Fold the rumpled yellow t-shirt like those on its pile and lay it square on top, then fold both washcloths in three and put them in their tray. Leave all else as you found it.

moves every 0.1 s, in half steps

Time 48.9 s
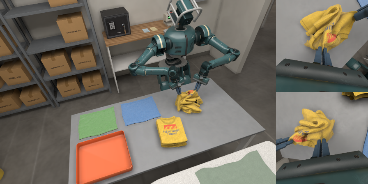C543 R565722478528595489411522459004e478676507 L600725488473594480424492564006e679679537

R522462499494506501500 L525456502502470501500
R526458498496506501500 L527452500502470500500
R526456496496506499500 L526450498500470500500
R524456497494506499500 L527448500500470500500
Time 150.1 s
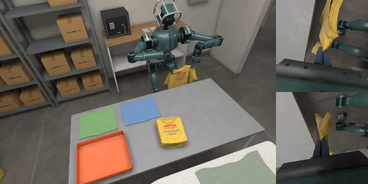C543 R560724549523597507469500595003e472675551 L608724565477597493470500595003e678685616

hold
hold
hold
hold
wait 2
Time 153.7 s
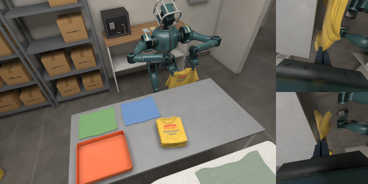C543 R561727545529595509469500595003e471677551 L610727560511599504470500595003e667678600

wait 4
B503500500
B511500500
B522500500
R501502496 B534500500
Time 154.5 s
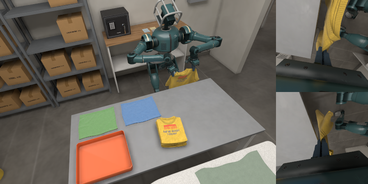C543 R562726541529595509469500595003e472676547 L612726556511599503470500595003e668678595

B545500501
B553500501
B558500500
B562500500
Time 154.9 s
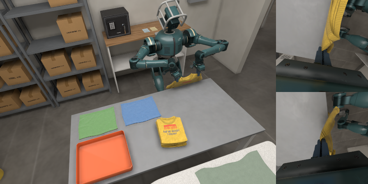C543 R569727519529595509469500595003e479677525 L618727534511599504470500595003e674678574

B563500501
B563500501
B560500500
B555500500
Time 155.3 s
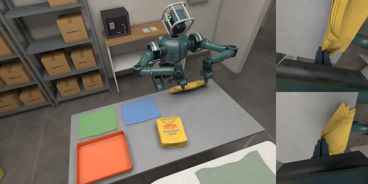C543 R577727492529595510469500595003e487677498 L626727507511599504470500595003e682678547

B548500500
B539500501
B528500501
B517500500
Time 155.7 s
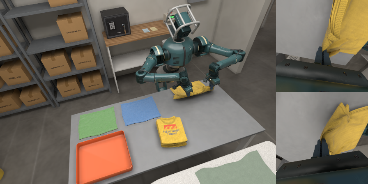C543 R582727474529595510469499595003e492677481 L631727490511599504470499595003e687678530

hold
hold
hold
hold
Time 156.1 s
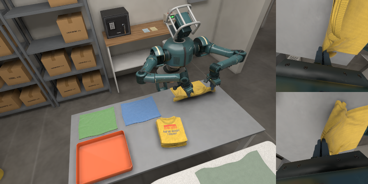C543 R582727473529595509469500595003e492677479 L631727489511599504470500595003e687678529

hold
hold
hold
hold
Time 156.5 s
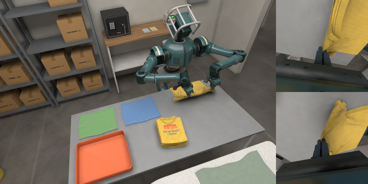C543 R582727473529595510469500595003e492677479 L632727489511599504470500595003e687678529

hold
hold
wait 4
R501502496 L503502495
R504504491 L506504488
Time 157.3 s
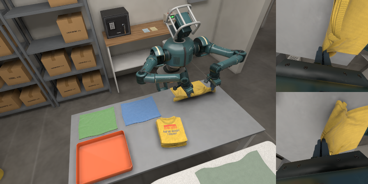C543 R582727472529595510469500595003e492677479 L632727488511599504470500595003e688678529

R507506486502500501500 L507506484502500501500
R509508484 L507508484
R508510482502500501500 L508510482502500501500
R508510480502500501500 L510510479
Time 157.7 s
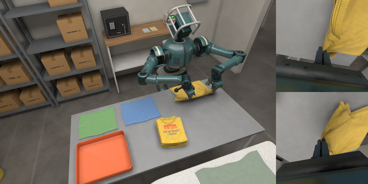C543 R584729469528595511469498595003e495678478 L633729485510599506470498595003e687679528

R509512477502500501500 L510510479502500501500
R513512476502500501500 L509512477502500501500
R513512474502498501500 L511512475502500501500
R512514473503498503500 L513512474502498501500
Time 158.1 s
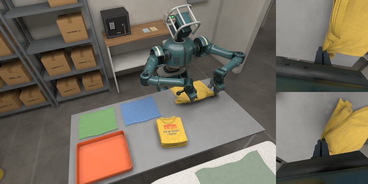C543 R587732463526596514468495595003e499679477 L636731479509599508470495595003e686681527

R512516471503500503500 L512514471503498503500
R512516473502500501500 L513516468503500503500
R512514471502500501500 L513516468502500501500
R511516469503500503500 L511518469502500501500
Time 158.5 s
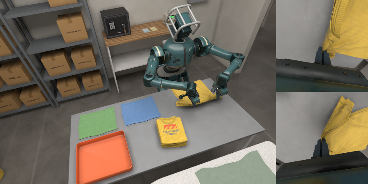C543 R589735456524596516468492595003e505681475 L639735472507599511469492595003e683682525

R511518469503500503500 L509518469503500503500
R511518469503500503500 L510518471505500503500
R512518471505500503500 L510518471505500503500
R512518471507498504500 L509518469505500503500
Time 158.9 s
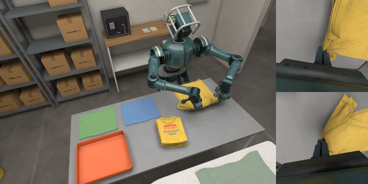C543 R592739450522596520468488594003e512683474 L641739465504599515469487594003e679684521

R511516469507498504500 L507518470507500504500
R511516469505500505500 L510516471507498504500
R510516473505500505500 L508516472507498503500
R511516475505498505500 L506516474507500503500
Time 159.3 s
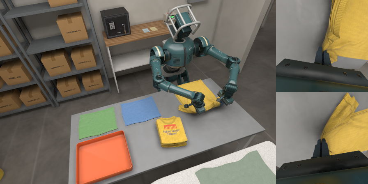C543 R594742444518595524468482593003e523685473 L643742459501598520469482593003e673686517

R509516475505498505500 L507516476505500503500
R507516476505498505500 L507516476505500503500
R505516476505500505500 L505514478505500503500
R503516479503500505500 L506512480505500503500
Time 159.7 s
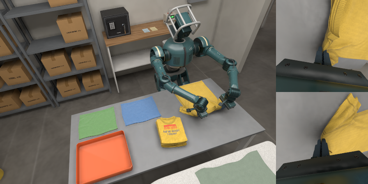C543 R596746438514595529468477592003e534687474 L644746454499597524470477592003e665687513

R504514481503498503500 L506512482504500501500
R504512483503498503500 L505510485504500501500
R505510487503500503500 L503508487502500501500
R504508491503500503500 L504508491502500501500
